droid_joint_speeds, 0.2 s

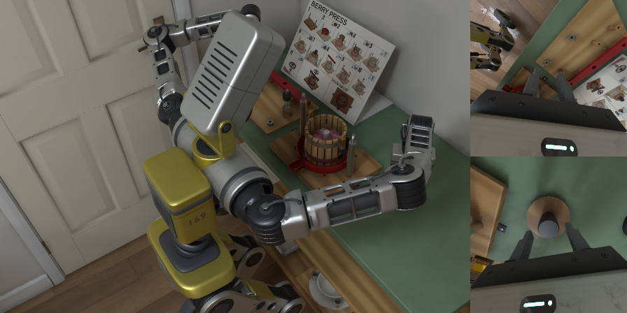R joints 99 26 -115 70 -74 74 -5, 550 -178 77, 0 0 -100, 69 -72 0, 64. L joints 124 74 -109 109 -77 101 -26, 379 359 221, 0 0 -100, 87 49 0, 32. Torso joints 330. Base. Camera -283 -771 1198, 31 62 -72, 85 -52 -9

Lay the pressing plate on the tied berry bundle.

[-0.17, -0.04, -0.03, -0.06, -0.08, -0.15, 0.00, 0.42, 0.00, 0.00, 0.00, 0.00, 0.00, 0.00, 0.00, 0.70, 0.000, 0.000, 0.000, 0.00]
